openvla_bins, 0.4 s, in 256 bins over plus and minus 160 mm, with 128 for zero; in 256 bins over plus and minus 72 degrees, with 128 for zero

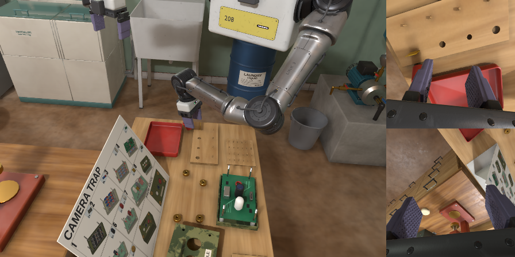R -247 -299 880, -4 78 63, 84 37 -40, 94. L 0 -32 1139, 18 80 57, -49 57 -65, 50. Base. Camera 803, 4 -78 -63

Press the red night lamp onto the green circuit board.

128 128 128 128 128 128 255 107 99 174 129 105 104 135 128 128 128
